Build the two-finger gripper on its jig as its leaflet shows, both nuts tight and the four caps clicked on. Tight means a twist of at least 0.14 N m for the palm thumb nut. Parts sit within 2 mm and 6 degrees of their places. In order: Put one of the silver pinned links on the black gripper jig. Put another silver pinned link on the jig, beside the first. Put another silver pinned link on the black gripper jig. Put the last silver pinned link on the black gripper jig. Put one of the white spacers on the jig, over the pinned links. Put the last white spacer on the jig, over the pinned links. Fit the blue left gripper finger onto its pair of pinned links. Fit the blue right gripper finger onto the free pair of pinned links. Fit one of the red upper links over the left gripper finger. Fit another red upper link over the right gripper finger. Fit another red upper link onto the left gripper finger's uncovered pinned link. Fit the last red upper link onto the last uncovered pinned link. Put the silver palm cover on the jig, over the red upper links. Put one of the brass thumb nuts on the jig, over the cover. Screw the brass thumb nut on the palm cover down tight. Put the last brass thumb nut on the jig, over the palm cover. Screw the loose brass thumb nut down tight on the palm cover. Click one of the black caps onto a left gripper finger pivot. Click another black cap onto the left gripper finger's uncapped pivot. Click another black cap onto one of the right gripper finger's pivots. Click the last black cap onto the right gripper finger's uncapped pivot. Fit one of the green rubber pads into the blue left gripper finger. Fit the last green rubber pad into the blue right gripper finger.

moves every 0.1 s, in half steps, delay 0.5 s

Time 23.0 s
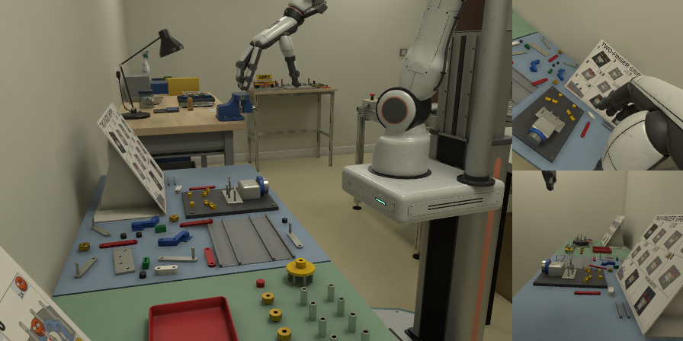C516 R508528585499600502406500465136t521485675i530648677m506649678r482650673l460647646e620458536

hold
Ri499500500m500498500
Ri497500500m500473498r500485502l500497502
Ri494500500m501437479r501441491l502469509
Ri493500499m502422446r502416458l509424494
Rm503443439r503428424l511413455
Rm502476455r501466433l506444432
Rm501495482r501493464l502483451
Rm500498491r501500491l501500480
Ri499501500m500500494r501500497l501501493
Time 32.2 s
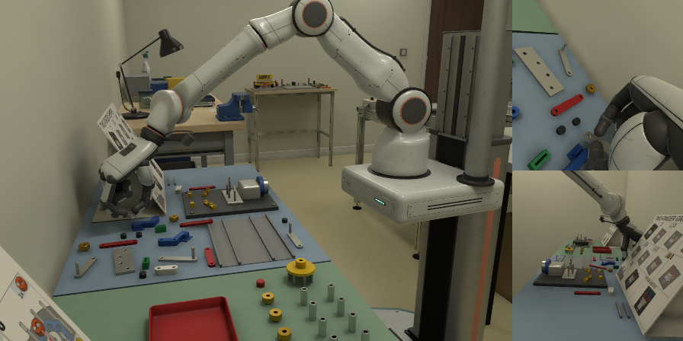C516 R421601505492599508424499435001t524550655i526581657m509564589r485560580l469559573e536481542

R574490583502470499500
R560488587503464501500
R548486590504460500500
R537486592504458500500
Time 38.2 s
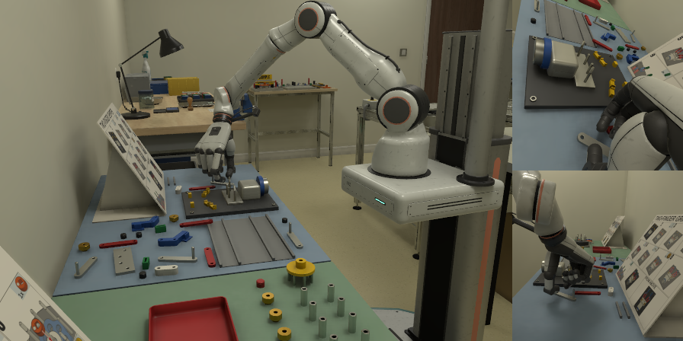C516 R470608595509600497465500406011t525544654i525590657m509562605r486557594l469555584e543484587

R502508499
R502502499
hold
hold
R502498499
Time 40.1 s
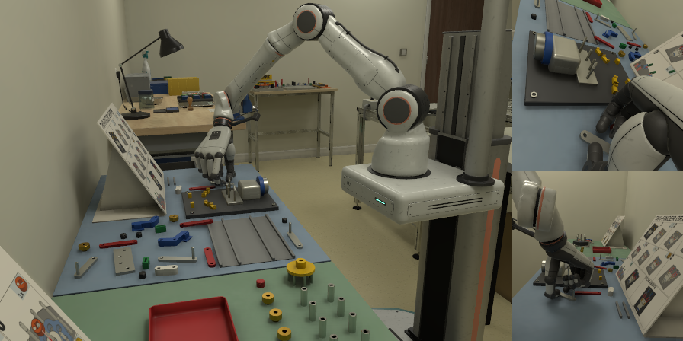C516 R470611594509600497465500406004t525548654i526586657m509562605r486557594l469555584e541485588

Rt501505498i501495497m500500497r500500497l501501498
Rt502509495i502491494m500499495r500500496l501501496
R502496499t502510495i502490494r500500496
R503488501t502511495i502489495m500500495r500500496l501501496
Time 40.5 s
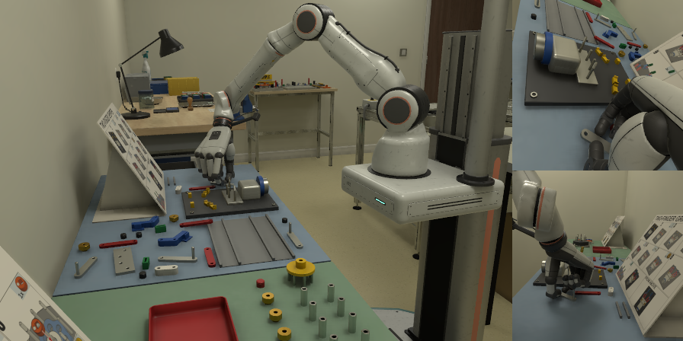C516 R470611594509600497465500406001t524550655i526581657m509562605r486557594l469555584e541485588

R503476498t501512495m500500495r500500496l501501497
R502464492r500501496l501501497
R500456469501496502500m500500496r500501496l500501497
R497450440500490504500m500500496r500501496l500501497
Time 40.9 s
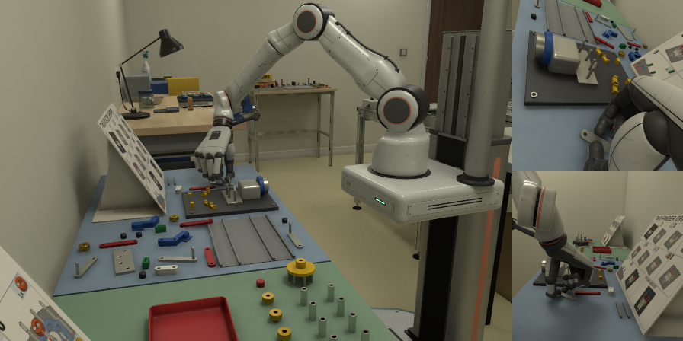C516 R470611594509600497465500406001t524549655i526580657m509562603r486557592l470556582e541485588

R497450417502484506500
R496450408502482506500m500501496r500501496l500501497
R498454404502482506500
R503460404502482506500
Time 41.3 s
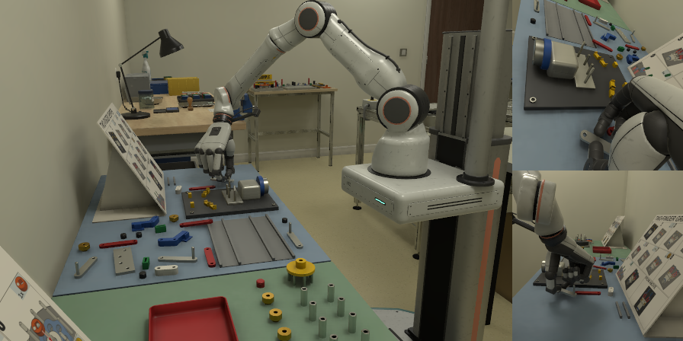C516 R470607594509600497465500406000t524549655i526580657m509561597r486557587l470557578e543483587

R506476413500484507500m500502498r499502498l500500499
R506496432499488506500
R505512456498494504500
R504520481498498501500
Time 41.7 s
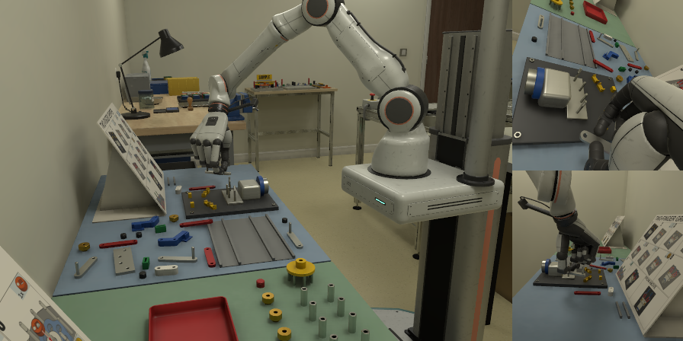C516 R468595575504600499477500403000t523549655i526580657m509562591r486558582l469559574e548473574

R505520497
R504514500
R503506501498500501500
hold
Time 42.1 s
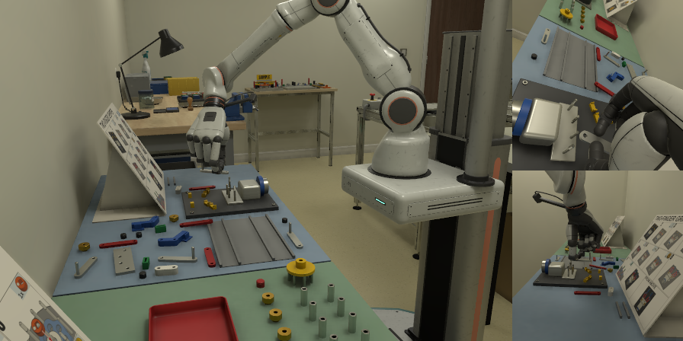C516 R469592557499600501488501401001t523549655i526580657m509564589r486560580l469559572e551470567

hold
hold
R503504501499504503500
R504510502499506503500t503512494i501490494r500501500
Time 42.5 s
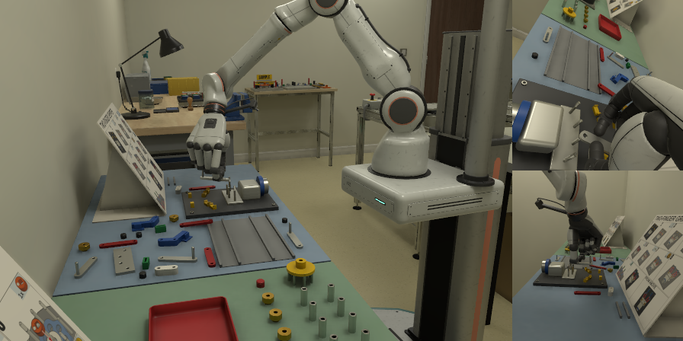C516 R470596556500600501488501401001t523549655i526580657m509564589r486560580l469559572e549471567

hold
hold
R503498501
hold
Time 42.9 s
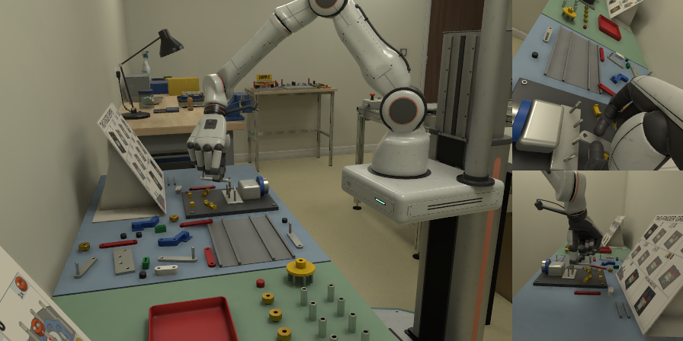C516 R470596556499600500488500401001t523549655i526580657m509564589r486560580l469559572e549471567

hold
hold
R502498499502490499500
R502500499503482501500
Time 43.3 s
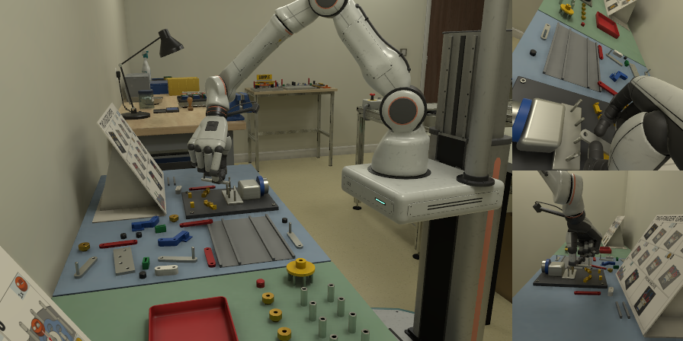C516 R470597557498600500486500401002t524549655i526580657m509564589r486561580l469559572e550471568

R503504498500488500500
R503506501500496500500
R503504501
hold
hold
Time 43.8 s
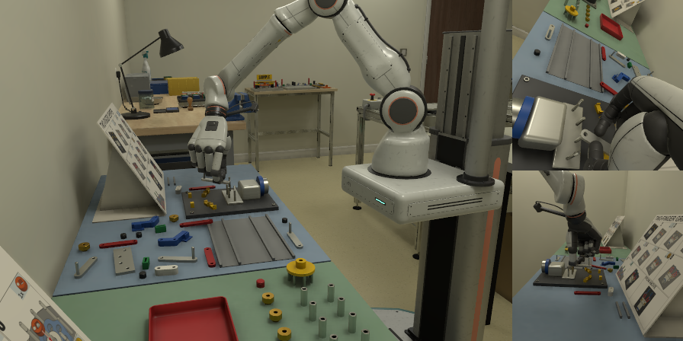C516 R470597556498600501493501400002t524549655i526580657m509564589r486561580l469559572e548471568

R502504499500498500500
R500508500
hold
hold
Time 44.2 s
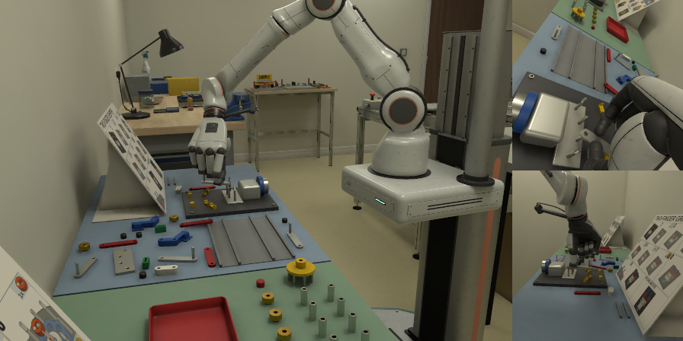C516 R470598556498600501495501400002t525549655i526580657m509564589r486561580l469559572e548472568

R503498501
hold
hold
hold
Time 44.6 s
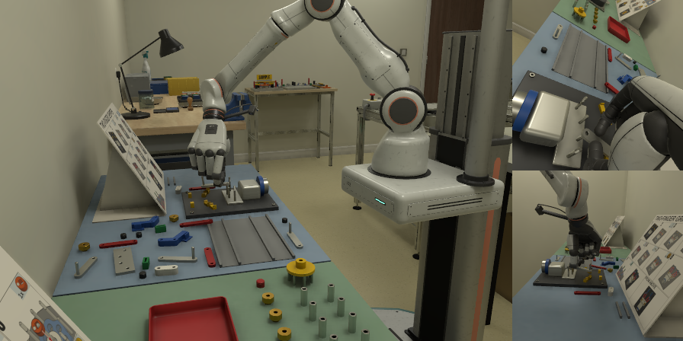C516 R470600556498600501496501400002t525549655i526580657m509564589r486561580l469559572e547473568

R503498501
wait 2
R503498501502498503500
R504498500503498508500
hold
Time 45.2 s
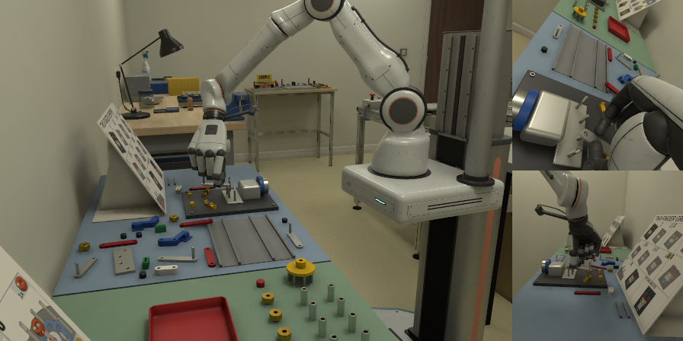C516 R470600556498600501495501400001t525549655i526580657m509564589r486561580l469559572e547473568

R503498501
hold
hold
hold
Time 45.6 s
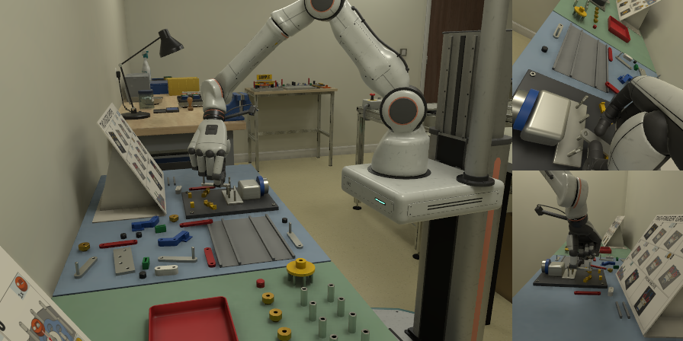C516 R470600556497600502496502400002t525549655i526580657m509564589r486561580l469559572e548472567

R503508501e500508500
R503522501e500522500
R503528501e502530499
R503520501e502524499
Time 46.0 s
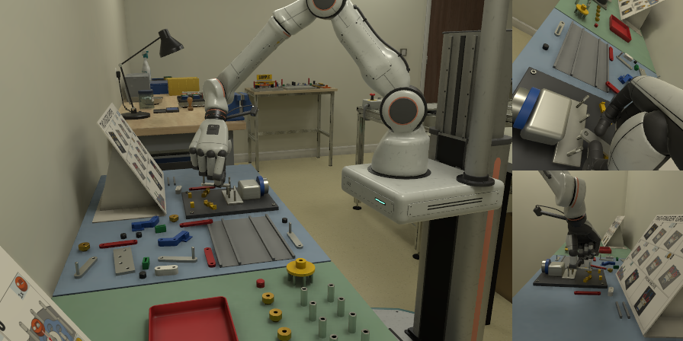C516 R470600556495600502496502400002t525549655i526580657m509564589r486561580l469559572e548472567

hold
hold
hold
hold
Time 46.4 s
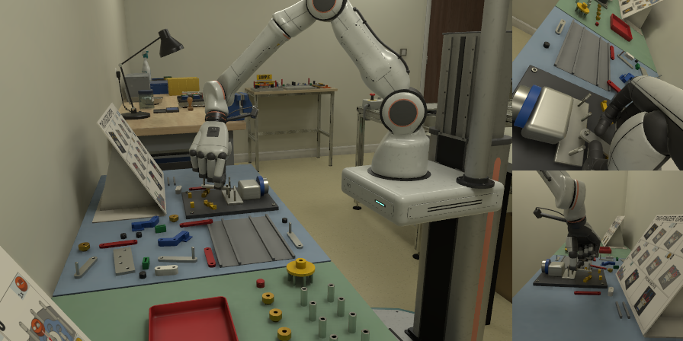C516 R470602557495600502496502400002t525549655i526580657m509564589r486561580l469559572e548474568

R502500499500498500500
R503500498500496500500
R502502499498498494500
R501504502500500488500
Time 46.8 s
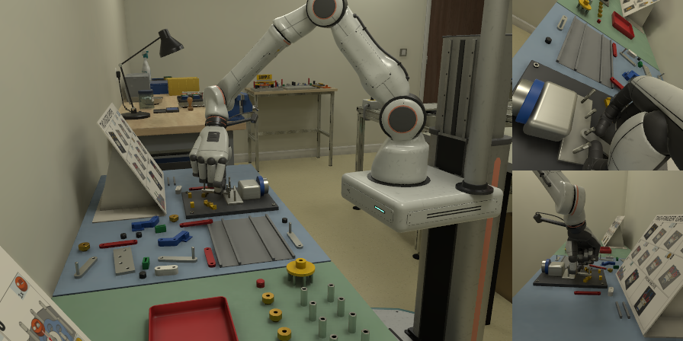C516 R470605557495600502496502400002t525549655i526580657m509564589r486561580l469559572e548477567

R501504502500500488500
R500502500499498491500t500512494i502490495
hold
hold
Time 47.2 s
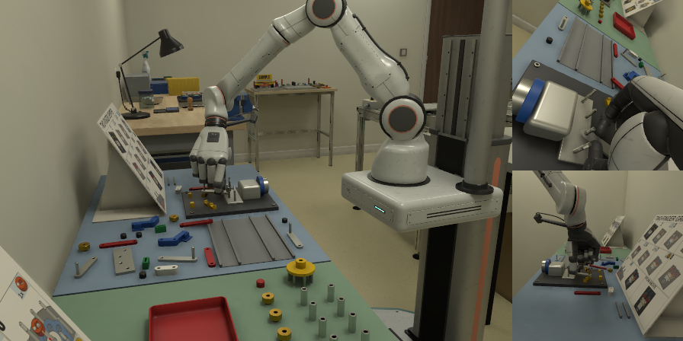C516 R470605556496600502498502400002t525549655i526580657m509564589r486561580l469559572e547478568

Rt500509496i502492497
Rt500503499i501497499
Rt500499500i500501500
Rt500498500
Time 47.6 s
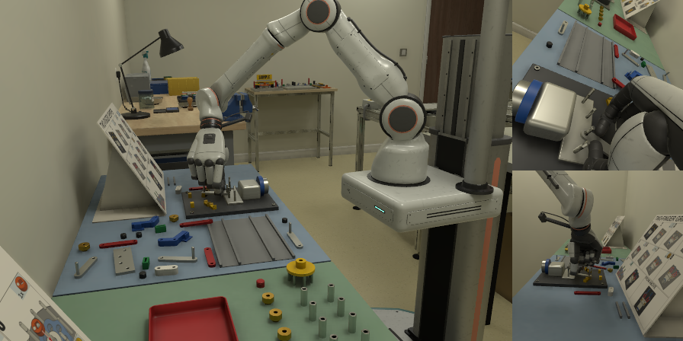C516 R470606556503600501498501400001t525549655i526580657m509564589r486561580l469559572e544481568

Rt500497500i499503500
R503500501t500497500i499503500
Rt500499500
Rt500501500i500502500m500498507r500498506l500499502
Rt499501500m500499508r500498505l501497507
Rt499501500m500499508r500496506l501498505
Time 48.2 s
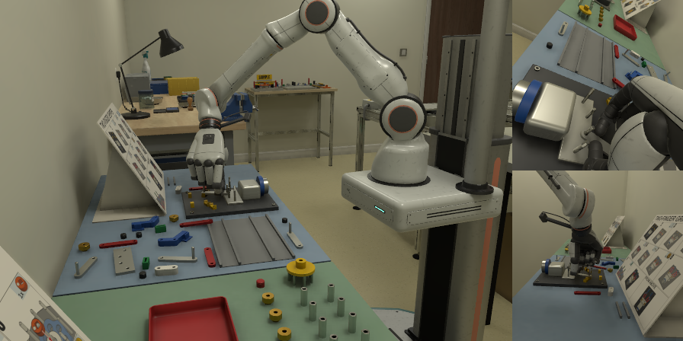C516 R470606556504600501499501400003t525548655i526581657m509564589r486561580l469559572e543481568

Rm499500509r500498507l502497505
Rm499499507r500499506l501498504
Rm500499505r500500506l501498504
Rm500500503
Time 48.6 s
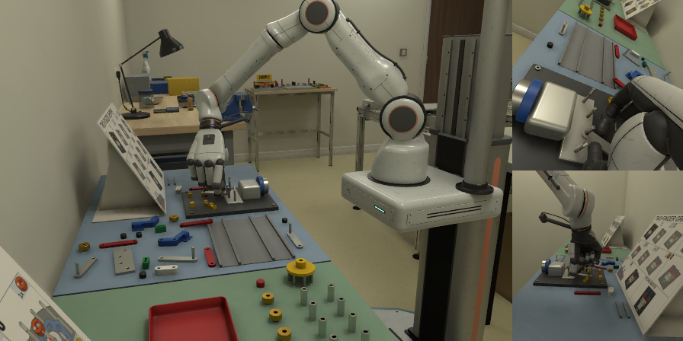C516 R470607557504600501499501400005t525547655i525584657m509563593r486559583l469558574e543481568

R502488499r500500503l500500502e500490500
R502474499l500501502e500478500
R502468499m500500501e500470500
R503476501e498476501
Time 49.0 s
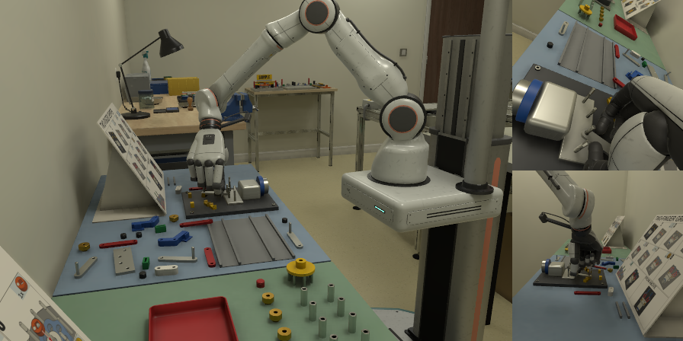C516 R470607557504600501499501400005t524548655i525585657m509562603r486557590l470555581e543481568

hold
hold
hold
hold
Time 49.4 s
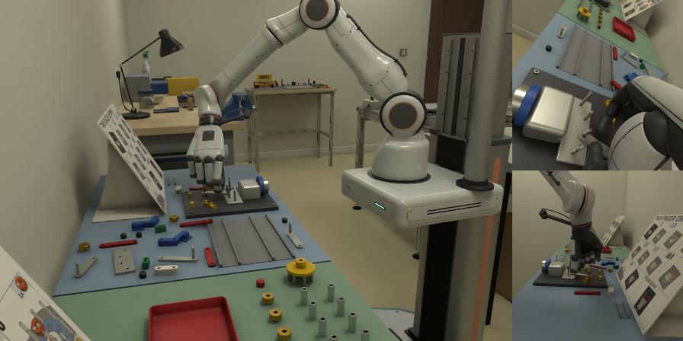C516 R470602556504600501499501400005t524548655i525585657m509562605r486557594l470555584e544477568

hold
R502478499t500497499i499503499
R500458496500502500500t500491499i499509499
R493450471501502502500t499486500i498514499
